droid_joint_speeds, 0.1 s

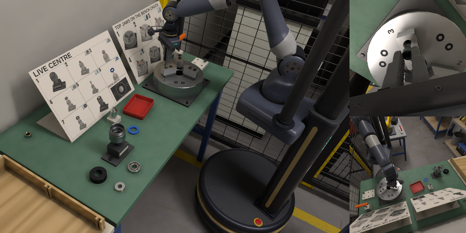R joints -33 45 71 0 64 -43, 501 291 170, 0 0 -100, 97 -23 0, 14. Torso joints 529. Base. Camera -291 1123 863, 47 -57 -67, -70 -71 11

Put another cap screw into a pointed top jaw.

[0.00, 0.05, 0.01, 0.00, -0.06, 0.00, 0.91, -0.001, 0.000, 0.000, 0.00]
